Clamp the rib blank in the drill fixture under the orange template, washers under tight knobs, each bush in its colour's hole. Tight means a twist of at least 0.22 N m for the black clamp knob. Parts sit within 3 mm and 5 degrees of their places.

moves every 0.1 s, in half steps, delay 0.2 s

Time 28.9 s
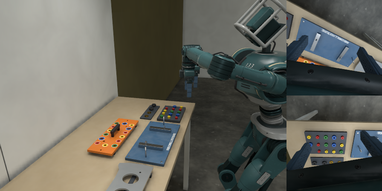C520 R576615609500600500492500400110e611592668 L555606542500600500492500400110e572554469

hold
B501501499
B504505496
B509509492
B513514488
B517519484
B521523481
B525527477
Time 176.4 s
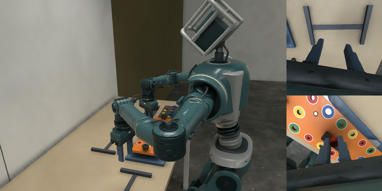C520 R501645536501600500439501580016e540601599 L478638450500600500445500417047e514582384

R456540436500466500500
R466562453498476501500
R484574477
R495560496498498501500
R501530502
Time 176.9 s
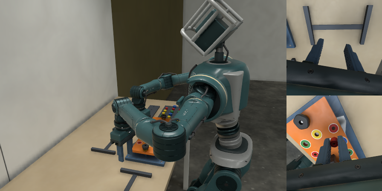C520 R489651519501600500418500557016e530601582 L478638450500600501445500417047e514582384

R500508500
R500500500
hold
R500500500
R499504498
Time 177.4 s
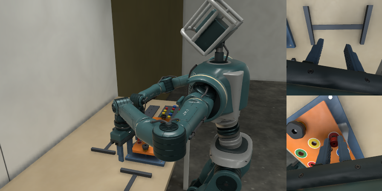C520 R489659518500600500418500557016e531605581 L478638450500600501445500417047e514582384

R501508497
R502510499
R500514500
R498518501
R500516500
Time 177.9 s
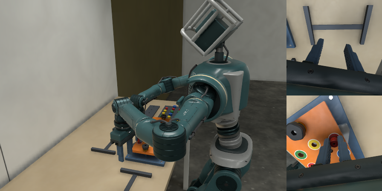C520 R489661518500600500418500557016e531605580 L478638450500600501445500417047e514582384

R500508500
R500504500
hold
hold
R500504500500500500516
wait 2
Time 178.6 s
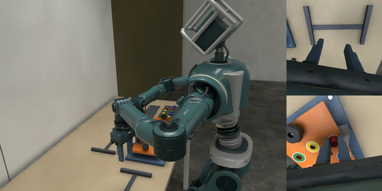C520 R489663518500600500418500557016e531606580 L478638450500600501445500417047e514582384

hold
hold
hold
R500488500
R500466500
R505442509500494500500
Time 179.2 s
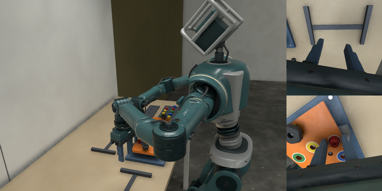C520 R489663518500600500418500557032e531606580 L478638450500600501445500417047e514582384

R516428528500486500500
R527436547500478500500
R535466565500470500500
R540494574500464500500
R541504575500462500500
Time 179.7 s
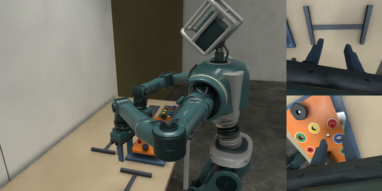C520 R493649525500600500412500547032e532600587 L478638450500600501445500417047e514582384

R541506575502462499500
R540506576502462499500
R541506575499464498500
R541506575499464498500
R541506575500462500500
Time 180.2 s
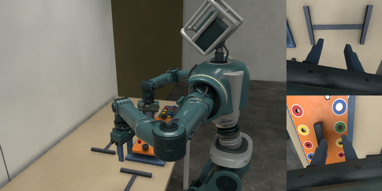C520 R503650545500600500401500514032e544598605 L478638450500600501445501417047e514582384

R541506575502462499500
R541506575502464499500
R541506575500464500500
R541506575500462500500
R541506575500462500500
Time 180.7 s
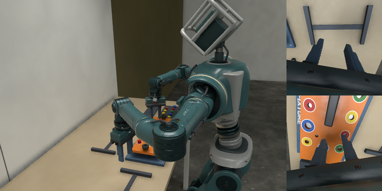C520 R513651565500600500402500481032e561596620 L478638450500600501445501417047e514582384

R540506574500462500500
R539506575500464500500
R539506575500462500500
R540506576500462500500
R541506575500462500500
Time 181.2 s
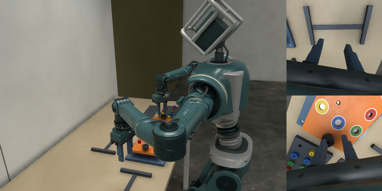C520 R524653585500600500414499449032e582593630 L478638450500600501445500417047e514582384

R541506575502464499500
R539516572500464500500
R536536569500464500500
R528554556500472500500
R515566530
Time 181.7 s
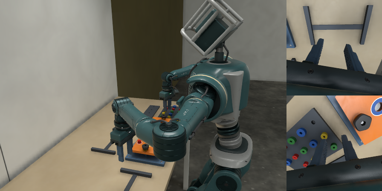C520 R534656604500600499435500424032e602589632 L478638450500600501445500417047e514582384

R506556510500496500500
R501528502
hold
hold
R500500500
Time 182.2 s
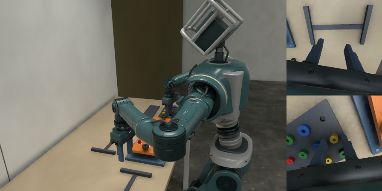C520 R538668610500600499443500418032e607592632 L478638450500600501445500417047e514582384

hold
R500506500
R498514501
R498522501e491500501
R498524501
R498516501
R500508500
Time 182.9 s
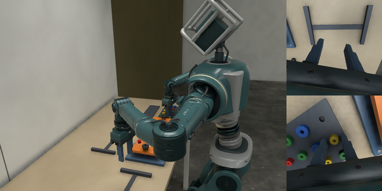C520 R538670610500600499443500418032e606592632 L478638450500600501445500417047e514582384

R500502500
hold
hold
R500500500500500500476
hold
hold
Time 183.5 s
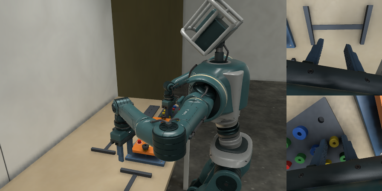C520 R537673611500600500443500418032e605592632 L478638450500600501445500417047e514581384

hold
hold
hold
R500494500
R500484500
R500470500
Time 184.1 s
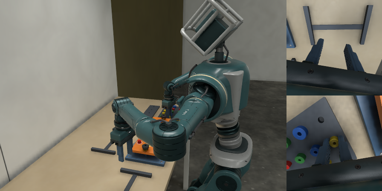C520 R537673611500600500443500418019e605592632 L478638450500600501445500417047e514581384

R500458500
R499438494
R496414486
R486412464502504499500
R474436432502508499500
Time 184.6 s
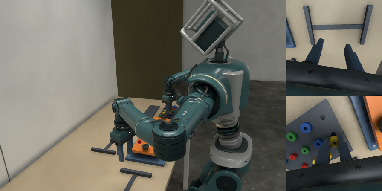C520 R537661610500600500443500418019e607590632 L478638450500600501445500417047e514581384

R465464407502512499500
R461484398499512498500
R460492396499512498500e400510491
R459494394500514500500
R459494394500514500500
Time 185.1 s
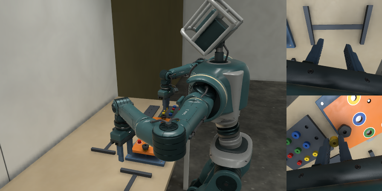C520 R529649589501600500436501423019e594589632 L478638450500600500445500417047e514581384

R459494394498514501500
R459494394498514501500
R459494394500514500500
R459494394500514500500
R459492394500512500500
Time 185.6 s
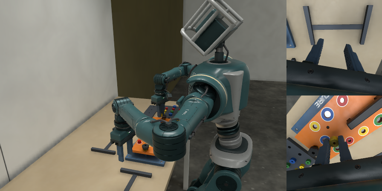C520 R519647561500600500427500432019e566593624 L478638450500600500445500417047e514581384

R459492397500512500500
R458494395498514501500
R459494394498514501500
R459494394501514502500
R462508402501512502500
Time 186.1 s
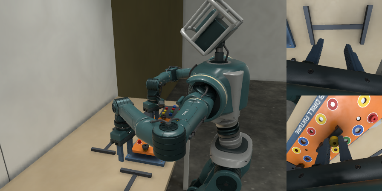C520 R508645533501600500419501441019e542595604 L478638450500600500445500417047e514581384

R466536413498510501500
R474560439498508501500
R487572470
R496560493
R499532503
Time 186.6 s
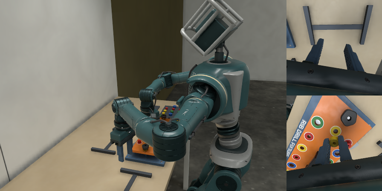C520 R501653512501600501414501449019e529598582 L478638450500600500445500417047e514581384

hold
R501500502
hold
hold
R500502500
R499504498
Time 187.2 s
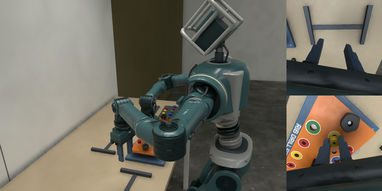C520 R501659511500600500414500449019e530602581 L478638450500600501445500417047e514582384

R499506498
R500510500
R500516500
R500518500
R500512500
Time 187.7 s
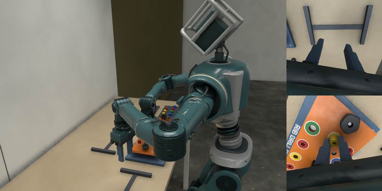C520 R500661511500600500414500449019e530602581 L478638450500600501445500417047e514582384

hold
hold
hold
R500502500500500500514
hold
hold
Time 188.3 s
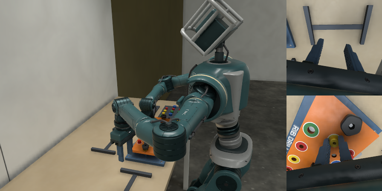C520 R500663511500600500414500449019e530603580 L478638450500600501445500417047e514581384

hold
R500496500
R500476500
R500454504
R506434522500496500500
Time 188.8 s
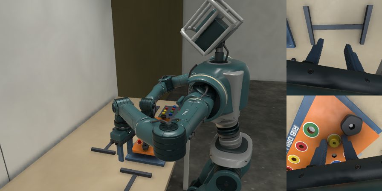C520 R501662511500600500414500449033e530603580 L478638450500600501445500417047e514582384

R513430546500492500500
R520454574500486500500
R525484594500482500500
R526504605499478498500
R527506607499478498500
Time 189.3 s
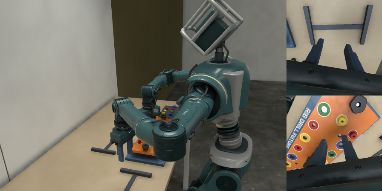C520 R503649523500600500418500443033e532596590 L478638450500600501445500417047e514581384

R529506606502480499500
R528506604502480499500
R526506605500480500500
R526506605500480500500
R528506604500480500500
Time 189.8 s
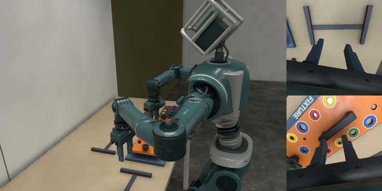C520 R510650551500600500430500428033e549594612 L478638450500600501445501417047e514582384

R528506604500480500500
R526506605500480500500
R526506605502478499500
R526506605502478499500
R526506605500480500500
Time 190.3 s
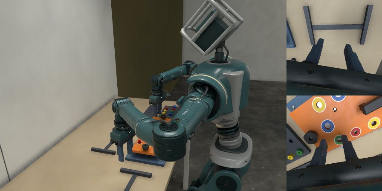C520 R517652579500600499445499417033e572592627 L478638450500600501445500417047e514582384

R526506605500480500500
R525510603500480500500
R522530594500482500500
R519550577501484502500
R511564547
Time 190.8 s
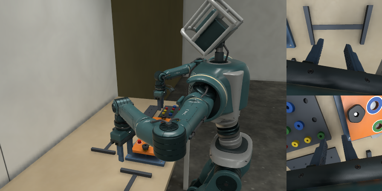C520 R524654606500600499461500408033e592589632 L478638450500600501445500417047e514582384

R505564520
R500542504
R500516500
R500502500500500500500
hold
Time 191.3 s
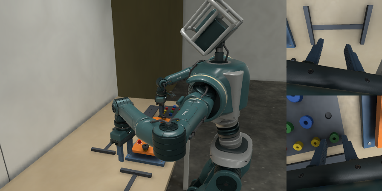C520 R526667615500600500466500406033e597592632 L478638450500600501445500417047e514582384

hold
R497508499
R497518499
R500524500
R500522500
R500514500
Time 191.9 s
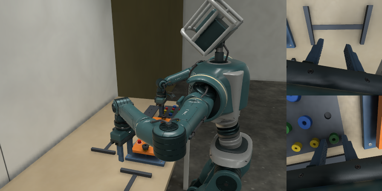C520 R525669615500600500466500406033e596593632 L478638450500600501445500417047e514582384

hold
R500500500
hold
R500500500500500500476
hold
hold
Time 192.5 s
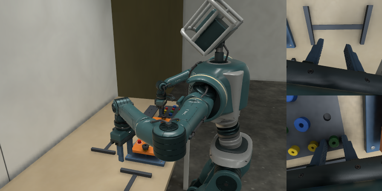C520 R526672614500600500467500406033e595594631 L478638450500600501445500417047e514581384

hold
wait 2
R500498500
R500490500
R500478500
R500462500
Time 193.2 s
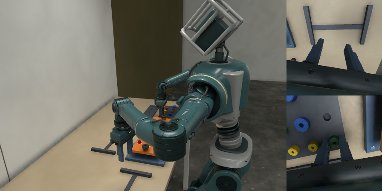C520 R526672614500600500467500406021e595594631 L478638450500600501445500417047e514582384

R501448497e505474504
R501426486
R498412469
R493428437
R488456408501498497500
